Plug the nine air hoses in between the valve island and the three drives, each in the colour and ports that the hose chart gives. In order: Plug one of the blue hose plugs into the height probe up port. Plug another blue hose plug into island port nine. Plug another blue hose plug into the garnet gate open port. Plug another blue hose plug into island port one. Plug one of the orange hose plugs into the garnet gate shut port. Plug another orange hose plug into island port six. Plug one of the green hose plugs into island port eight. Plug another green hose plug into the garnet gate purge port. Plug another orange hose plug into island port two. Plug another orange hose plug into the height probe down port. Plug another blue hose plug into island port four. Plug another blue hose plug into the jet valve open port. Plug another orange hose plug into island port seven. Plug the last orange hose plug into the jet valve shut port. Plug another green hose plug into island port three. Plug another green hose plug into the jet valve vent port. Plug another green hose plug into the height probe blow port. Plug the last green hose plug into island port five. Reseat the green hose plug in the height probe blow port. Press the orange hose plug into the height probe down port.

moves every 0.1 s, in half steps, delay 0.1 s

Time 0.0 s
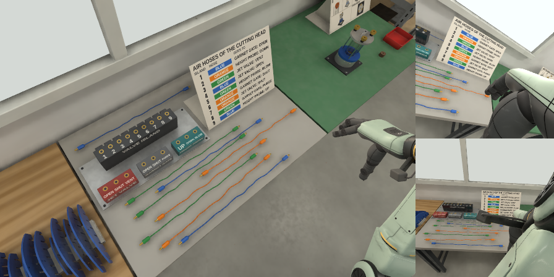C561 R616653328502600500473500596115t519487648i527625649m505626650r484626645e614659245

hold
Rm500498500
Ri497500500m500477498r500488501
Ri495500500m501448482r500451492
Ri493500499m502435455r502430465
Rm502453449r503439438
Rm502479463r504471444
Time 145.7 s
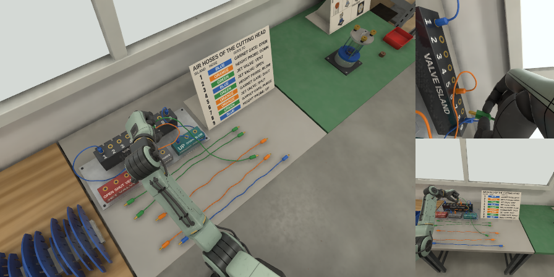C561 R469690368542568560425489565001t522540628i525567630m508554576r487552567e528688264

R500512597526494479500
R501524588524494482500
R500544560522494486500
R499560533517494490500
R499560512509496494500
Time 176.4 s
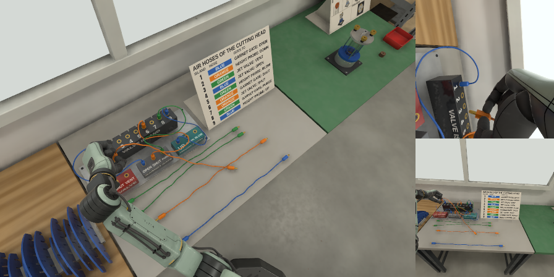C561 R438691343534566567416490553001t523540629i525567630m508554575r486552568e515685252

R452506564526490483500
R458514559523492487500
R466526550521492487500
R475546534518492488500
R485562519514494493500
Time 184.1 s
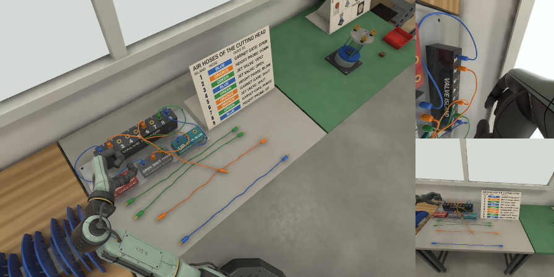C561 R458686330559544567429490569012t522535629i524578630m508553589r487549580e521695240

R590518457497530501500
R593524469498530503500
R599532485498530503500
R599538499498530503500
R595544513498532503500
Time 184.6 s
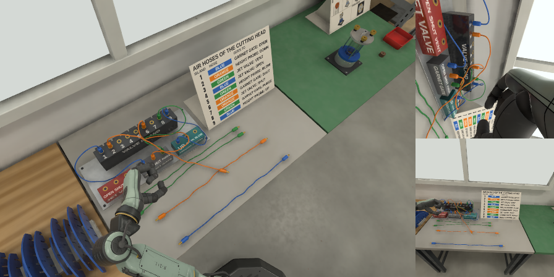C561 R482692320571548551447489584012t522535629i524578630m508553589r487549580e529702237

R591548525496530502500
R587550535496530502500
R584552540498528503500
R581552545499526504500
R584550547498524503500
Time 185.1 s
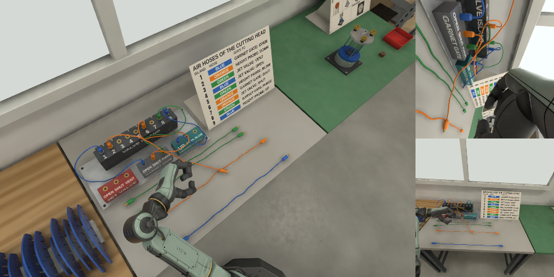C561 R507705326580552529472490596012t522535629i524578630m508553589r487549580e539706240

R586546551498522503500
R582542553499520502500
R578538553499518502500
R564540545501514503500
R546546536501512503500
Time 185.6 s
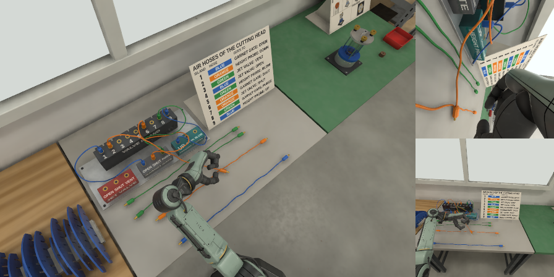C561 R530718340583555510494492599012t522535629i524578630m508553589r487549580e547708247

R526548522
R510546509500502500500
R502532501
R500514500
hold
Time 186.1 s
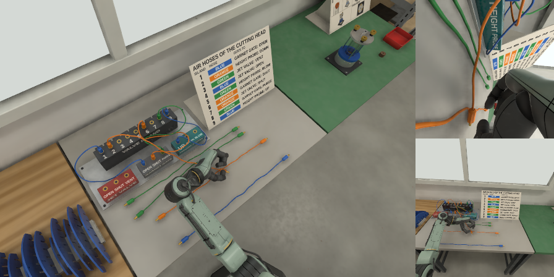C561 R537730345583555504500492600012t522535629i524578630m508553589r487549580e550708249

hold
R499498497501500503500
R501500496501496510500
R503502495499490516500
R505502496499490519500
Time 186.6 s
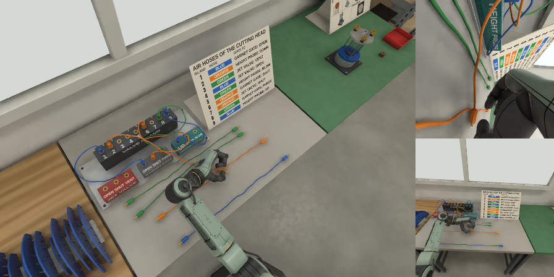C561 R537730344581558506499492600012t522535629i524578630m508553589r487549580e551708248

R505504496500490517500
R504516498
R501526498
R500526500500500500500
R500520500
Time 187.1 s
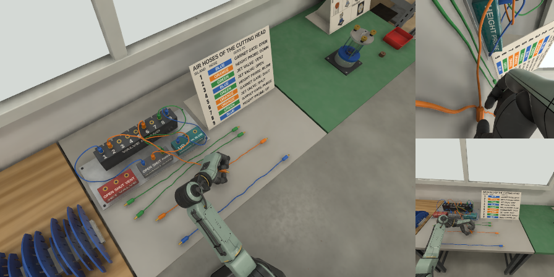C561 R538734344574567511493492599012t522535629i524578630m508553589r487549580e556711244

R501512498
hold
hold
Rt503498501
Rt503500501i500499500
Rt502504501i500496500
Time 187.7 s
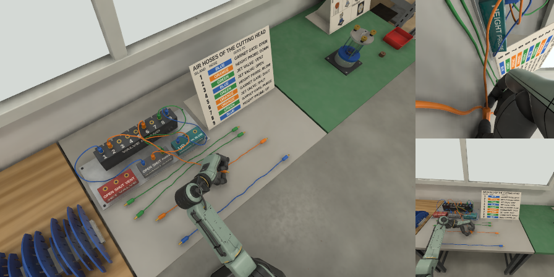C561 R537736344573567511493492599011t520536627i524578630m508553589r487549580e556712243

hold
R502506501i500496500
Ri501495501
hold
R503508499i501495500
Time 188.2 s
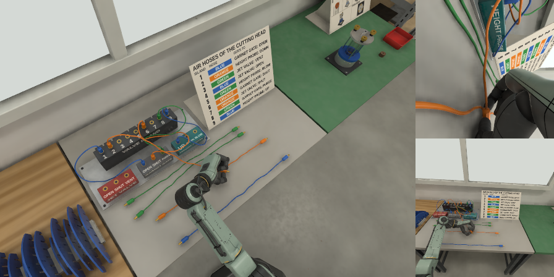C561 R537736344573567511493491599005t521539628i524574631m508553589r487549580e556712243

Rt501502501i500494500
Rt501503500
Ri501494500
Rt502501499i501497498r500500499
Rt501504498i501494497m500500497r500500497
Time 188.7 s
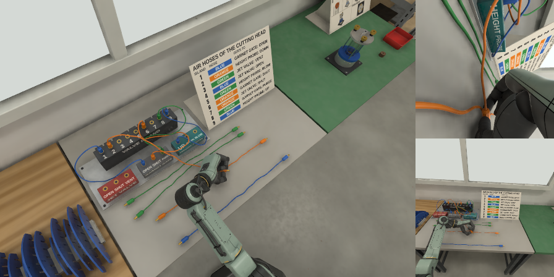C561 R537736344573567511493491599002t521541629i524571632m508553589r487549580e556712243

Rt502507497i502491496m500500496r500500496
hold
R501508498m500500496r500500497
R501502496m500500496r500500497
R501496496m500500496r500500497
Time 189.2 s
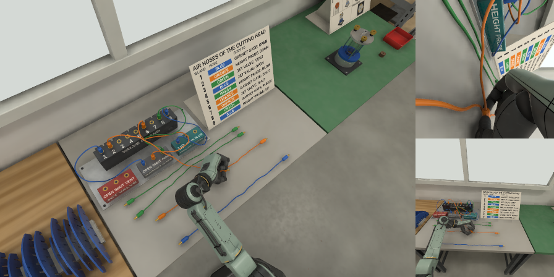C561 R538736344573567511493491599001t522542628i525570631m508553584r487549575e556712243

R501486498m500500496r500500497
R500474500t501505498i500493497m500500496r500501497
R500466500t501503499i500496498r500501497
R499466502m500501498r500501497
R499480502r499501498
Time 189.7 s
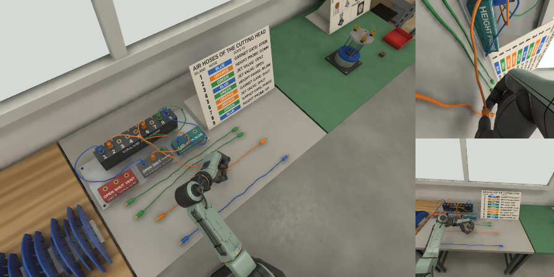C561 R538730344573567511493492599001t522541628i524569631m508553578r487550570e556711244

R500494500
Rm500500501r500501501
hold
R498494499499500502500
R496472502498498503500r500500499
R492452509496496509500m500500499
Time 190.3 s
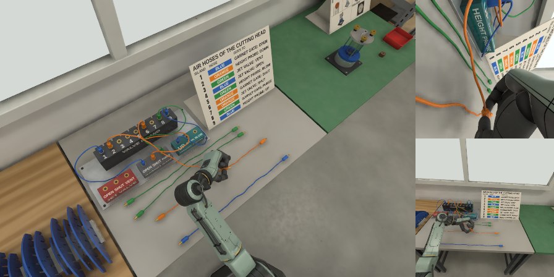C561 R537726344573568511492492599001t522541629i524569631m508554578r487551570e555711245

R482446517493494522500t501504498i501495498
R473448525492492530500t501505498i501494497m500500498
R472454527490492532500t501506498r500501499
R474460528489492534500t501507497i501493496
R474464528489490534500t501508497i501492496
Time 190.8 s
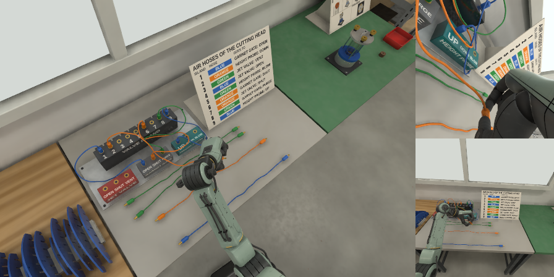C561 R530714349554583509487497599001t522541628i524569631m508554577r486551568e552707253

R472468527489490534500t502509496r500500499
R473472525489490534500i502491495
R473474525491490535500m500500499
R475476526491490535500
R475478526489490534500
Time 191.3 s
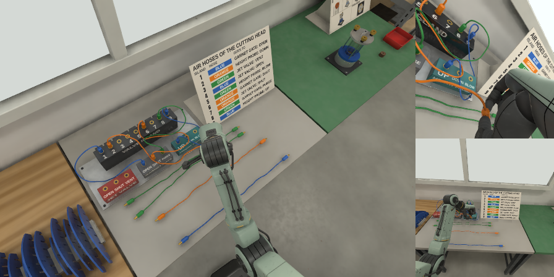C561 R521707356525597504477501597001t522541628i525569631m508554576r486552567e553701265

R475478526489492534500
R472482527490492537500
R471486529490490537500
R470488530491490535500
R469494532491490535500
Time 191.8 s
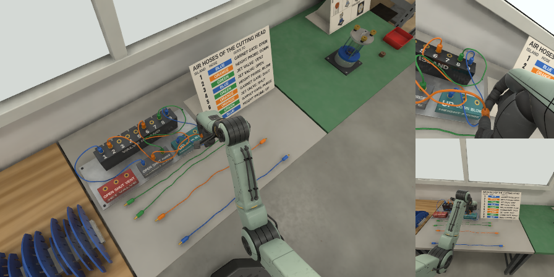C561 R512701363493600495468503595001t522541628i525569631m508554576r486552567e557695275

R468500534489492534500
R467510531489492534500
R467518531490490537500
R468530529490492537500
R470540526491492535500
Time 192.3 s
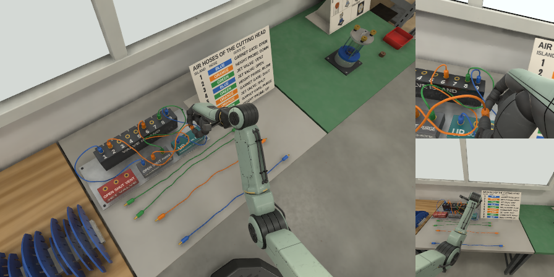C561 R501703372463591482458501591001t522541628i525569631m508554576r486552567e561691282

R478556519492492533500
R487564513493494529500
R494560506496498517500
R497544501500500507500
R498526499
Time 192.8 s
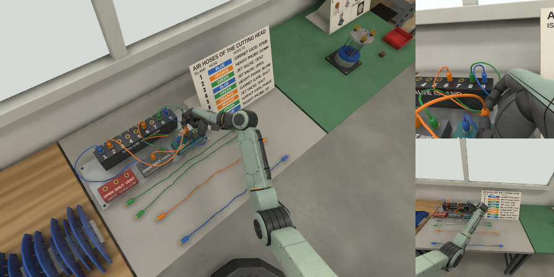C561 R496716375445579473452496588001t522541628i525569631m508554576r486552567e565690284

Ri501491496
Rt501506498i501494497
Rt501504499i500496498
Rm500500501
Rr500500501
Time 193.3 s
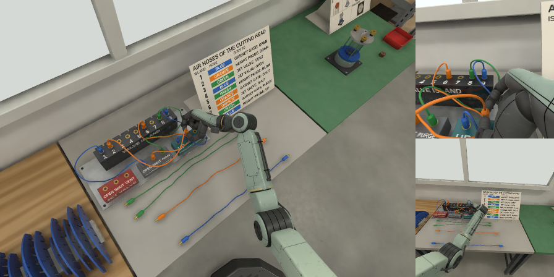C561 R495718375444579474453496588001t521541629i524569631m508554576r486552567e566691283

Ri501495498
hold
R500502500t501506498i501494497
R500510500497500501500
R500518500r500500499
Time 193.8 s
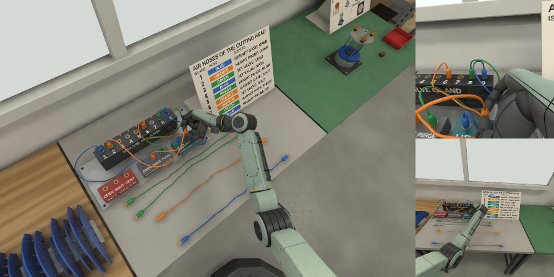C561 R495718375444579474453496588001t521541629i524569631m508554576r486552568e566691283

R501516503m500500499
R502512501
R501508498
R499510497
R498512499t501507497i501493497
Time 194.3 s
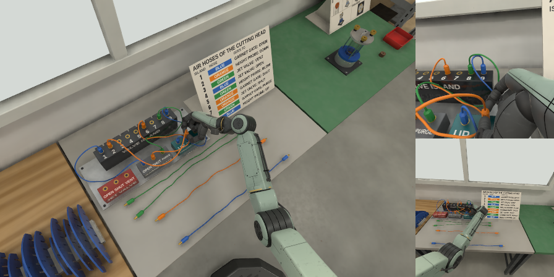C561 R496722375444578473453496588001t521541629i524569631m508554576r486552567e566691283

R498514499t502508497i502492496
Rt502510496i502491495
Rt502511495i502489494
Rt502512495i502488494
Rt502514494i502487493
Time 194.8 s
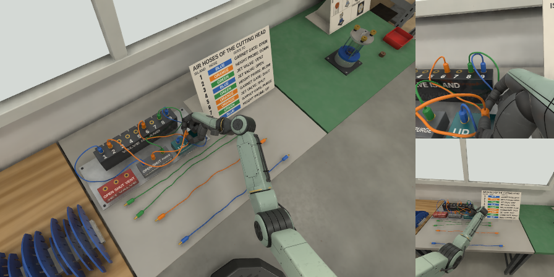C561 R495723375444578473453496588001t522541628i524569631m508554575r486552567e566691283

hold
hold
hold
R498506499t502515493i503485492
R498508499t502517492i503484491
R497512498
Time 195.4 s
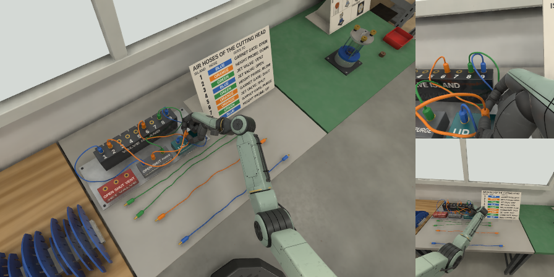C561 R495723375444578473453496588001t522541628i526569631m508554575r486552567e566691283

R495514497i502484490
R494518498
R493522500t503517492i498485491
R494526498
R494528498
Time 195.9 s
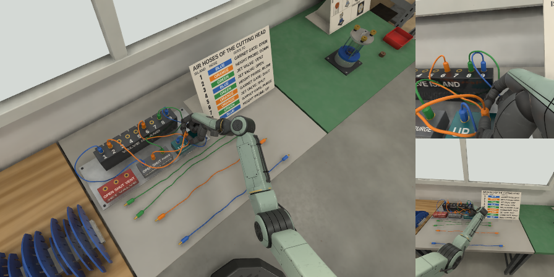C561 R495724375444578474453496588001t522541628i527568631m508554575r486552567e566691283

R492528497
R492524497
R497510498
R500498500
R500496500
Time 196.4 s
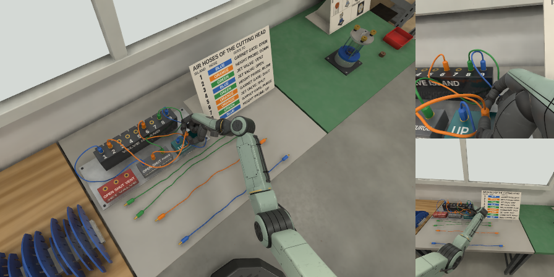C561 R495725375444578473453496588001t522541628i526568631m508554575r486552567e566691283

hold
hold
R498498499t502516492i501485491m500500501r500500501
R497496501t502508496i500493495m500499506r500498505
R498490499t501499499i498502498m500498509r500497508
